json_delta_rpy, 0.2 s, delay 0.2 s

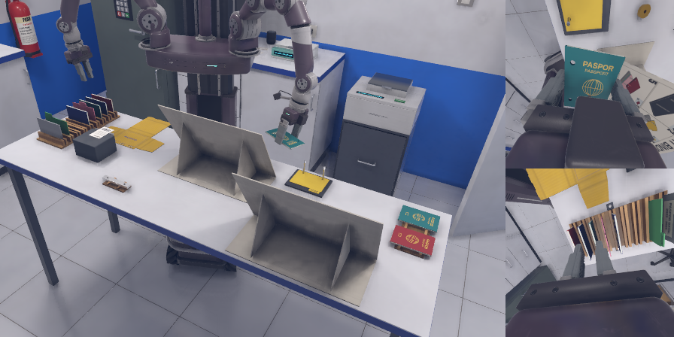R 112 -488 229, -4 16 -99, 87 -47 -11, 24. L 365 394 160, 6 -22 -97, 80 -57 18, 87. Base. Camera 1700 408 915, -82 -8 -56, -12 99 3

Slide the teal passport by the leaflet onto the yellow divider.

{"right": {"position": {"x": -10.0, "y": -19.7, "z": -27.0}, "rotation": {"roll": -1.4, "pitch": -1.7, "yaw": 2.2}}, "left": {"position": {"x": 16.6, "y": 35.4, "z": -14.9}, "rotation": {"roll": 4.1, "pitch": 1.2, "yaw": 4.5}, "grip": 0.81}}
